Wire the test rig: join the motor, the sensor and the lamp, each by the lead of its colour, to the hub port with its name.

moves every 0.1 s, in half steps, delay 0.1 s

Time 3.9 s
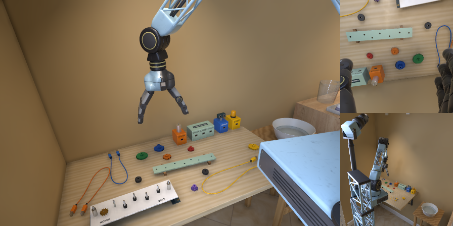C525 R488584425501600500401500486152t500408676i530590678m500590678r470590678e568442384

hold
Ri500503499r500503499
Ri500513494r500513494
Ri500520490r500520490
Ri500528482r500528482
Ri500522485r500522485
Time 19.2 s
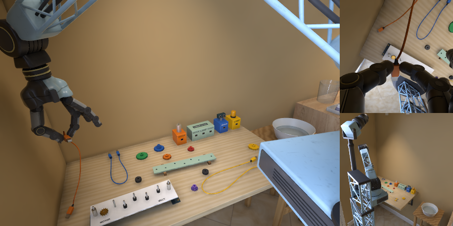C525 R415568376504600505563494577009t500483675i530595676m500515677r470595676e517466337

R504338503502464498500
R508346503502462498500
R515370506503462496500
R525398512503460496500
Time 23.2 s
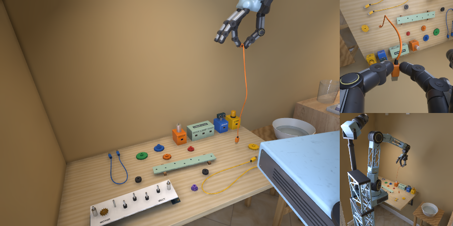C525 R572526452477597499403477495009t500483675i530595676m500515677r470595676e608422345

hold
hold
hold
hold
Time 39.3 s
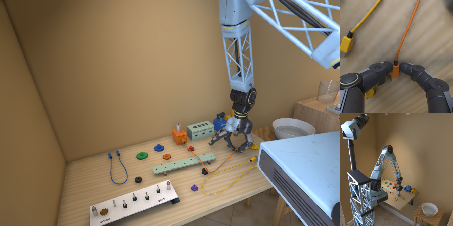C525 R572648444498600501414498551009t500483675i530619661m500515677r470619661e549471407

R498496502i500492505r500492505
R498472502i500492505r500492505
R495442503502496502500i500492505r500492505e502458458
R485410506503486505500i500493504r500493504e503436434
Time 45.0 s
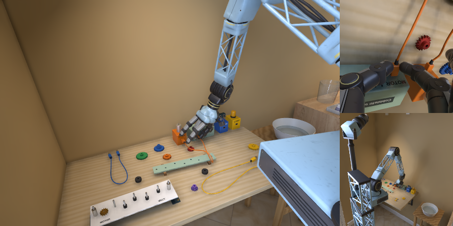C525 R529642468461592502421468448009t500483675i530594677m500515677r470595677e568472421

Rt500518492m500472486
Rt500506498m500490497
Rt500499500m500500501
Rm500501500
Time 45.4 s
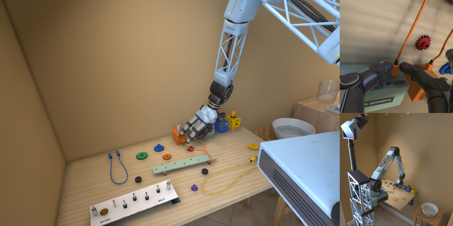C525 R529642468461592502421468448011t500482675i530594677m500516678r470595677e568472421

Rt500500499
Rt500500499m500500499
Rt500498499m500502499
Rt500496500m500503499
Rm500504499
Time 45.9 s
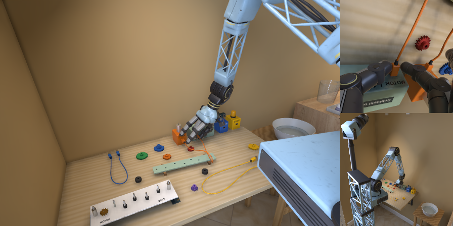C525 R529642468461592502421468448015t500480675i530594677m500518678r470595677e568472421

Rm500502500
R500498498i500515492m500502501r500515492
R503492496t500499501i500522487r500519489
R503482492i500523486r500519489
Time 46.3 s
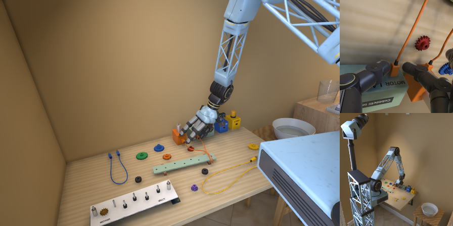C525 R529642468461592502421468448021t500477675i530597676m500521677r470597676e568472421

R509462483i500516489r500516489
R514444470500506498500i500510492r500512491
R535436456499526492500i500505495r500508493
R556442445496546483500i500503497e490426416
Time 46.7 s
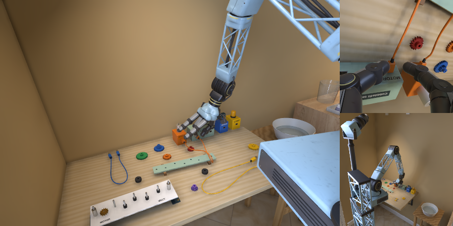C525 R531635465461592502420468449023t500476676i530621660m500522678r470620661e570466416

R580462435493562479500i500504496e478436416
R597482427491570477500r500504496e471452423
R608496425489572476500
R608502425487570476500
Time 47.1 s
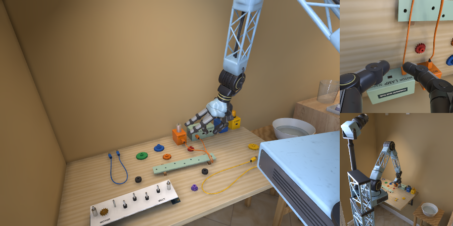C525 R546627453476596511404478484023t500476676i530621661m500522678r470621660e569453401

R601502428485568478500
R599504429485566480500e421508446
R598510433482566481500e417524462
R598522435480568483500e417540484
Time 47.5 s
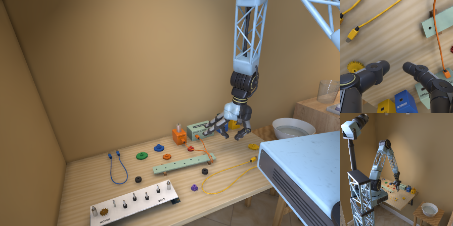C525 R566626439494599509406492532023t500476676i530621660m500522678r470622660e560450390

R585536445480564485500
R564546461481554489500
R540540477487536492500
R518522490
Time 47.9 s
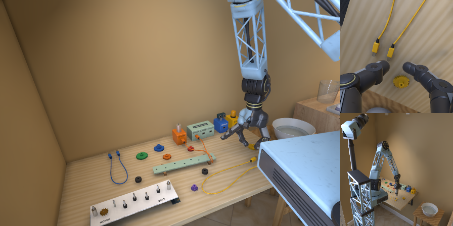C525 R583632427505600497427505569023t500476676i530621660m500522678r470622660e548458392

R505506497498504498500
hold
hold
hold
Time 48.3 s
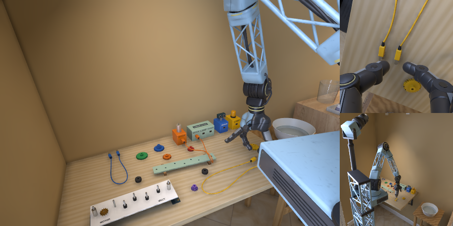C525 R586635426506600494433509574023t500476676i530621660m500522678r470622660e546462394

R498502502i500504496r500503497
R487516506495498495500t500504500m500496500
R476532511489498490500t500505500m500495500
R472542510487498490500t500501500i500504496m500498500e421572499
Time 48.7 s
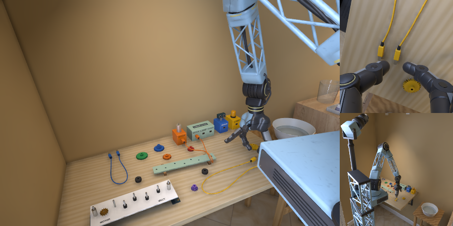C525 R585636427507599493433510573022t500477676i530620661m500521678r470621660e544463394

R478538509491498493500t500507498i500503498m500490497r500502498
R491530507495498495500t500501500i500505496m500498500r500504496
R496524501t500504499i500504496m500495498r500503497
R501518494t500508498i500498501m500489496r500500499
